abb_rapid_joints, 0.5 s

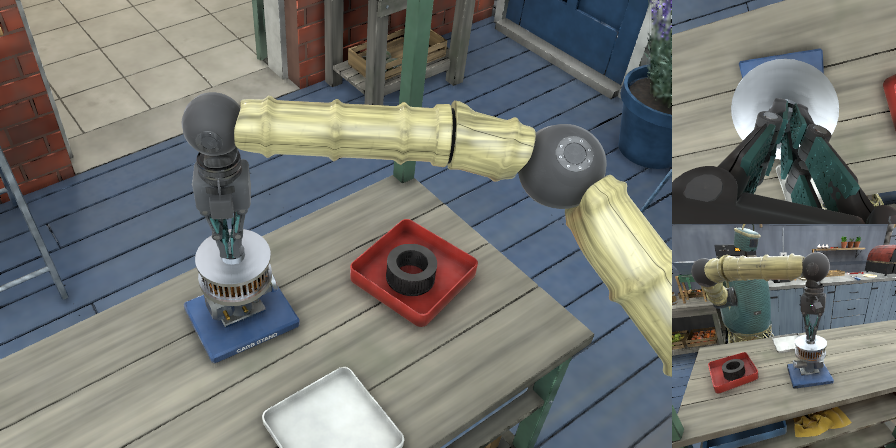R joints 119 15 66 60 -58 -92 -96, 915 -49 988, 0 1 -100, -71 -71 -1, 6. Torso joints 402. Base. Camera 277 428 1808, 46 -53 -71, -75 -66 0
MoveAbsJ [119.0,15.5,66.4,60.0,-58.4,-91.6,-95.7], vmax, fine, tool0;
g_MoveTo 6.2;
Set_torso [402.0];
Set_base [0.0,0.0,0.0];

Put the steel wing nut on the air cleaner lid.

MoveAbsJ [118.9,15.5,66.4,59.9,-58.5,-91.5,-95.7], vmax, fine, tool0;
g_MoveTo 46.3;
Set_base [0.2,0.0,0.0];
